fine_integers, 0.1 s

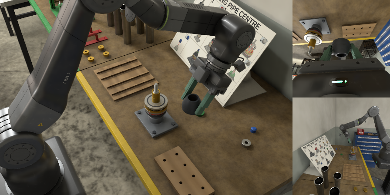R 524 -104 176, -50 1 -87, 0 -100 -1, 57. Base. Camera 114 -599 809, 34 64 -69, 87 -48 -2
52426,-10360,17640,-30294,-2,8070,5741,0,0,0

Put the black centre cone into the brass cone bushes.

51577,-7567,18876,-30260,12,8098,4668,-7,6,0
